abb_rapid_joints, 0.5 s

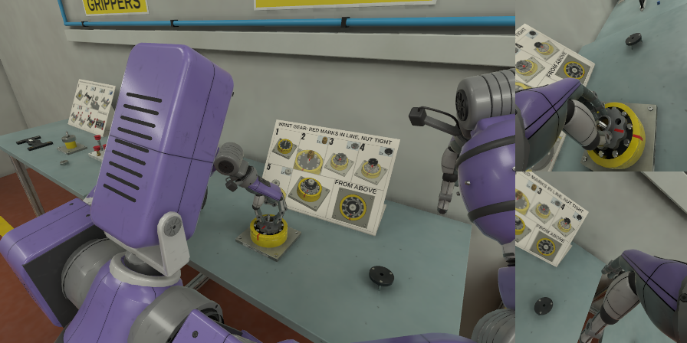R joints 155 61 -75 88 -94 99 -154, 527 -340 1170, 0 0 -100, 100 0 0, 96, tips 15 -12 123, 21 106 124, 4 106 125, -13 107 122. L joints 127 45 -83 110 84 -62 19, 529 60 935, 0 0 -100, -66 75 0, 24, tips 15 -28 124, 24 -67 125, 6 -66 125, -10 -43 56. Torso joints 307. Base. Camera -48 -334 1463, 71 53 -47, 59 -81 -2
T_ROB_R: MoveAbsJ [154.6,61.1,-74.9,87.5,-93.6,99.2,-154.3], vmax, fine, tool0;
T_ROB_R: g_MoveTo 96.0;
T_ROB_R: Set_thumb [15.0,-12.0,123.1];
T_ROB_R: Set_index [21.1,105.7,124.2];
T_ROB_R: Set_middle [4.0,106.3,125.3];
T_ROB_R: Set_ring [-12.5,106.7,121.6];
T_ROB_L: MoveAbsJ [127.4,45.4,-83.4,110.3,83.9,-62.3,18.8], vmax, fine, tool0;
T_ROB_L: g_MoveTo 24.2;
T_ROB_L: Set_thumb [15.4,-27.6,123.6];
T_ROB_L: Set_index [23.8,-67.0,125.0];
T_ROB_L: Set_middle [5.9,-66.4,124.8];
T_ROB_L: Set_ring [-10.3,-42.9,56.1];
Set_torso [306.5];
Set_base [0.0,0.0,0.0];

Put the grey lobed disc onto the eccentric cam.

T_ROB_R: Set_thumb [14.9,-12.0,123.1];
T_ROB_L: MoveAbsJ [126.8,45.6,-83.6,110.8,82.8,-62.1,20.0], vmax, fine, tool0;
T_ROB_L: g_MoveTo 9.7;
T_ROB_L: Set_thumb [16.5,-45.2,118.4];
T_ROB_L: Set_index [22.7,-57.7,122.6];
T_ROB_L: Set_middle [5.6,-58.3,121.5];
T_ROB_L: Set_ring [-10.3,-43.0,56.1];
Set_base [-0.1,0.2,0.0];
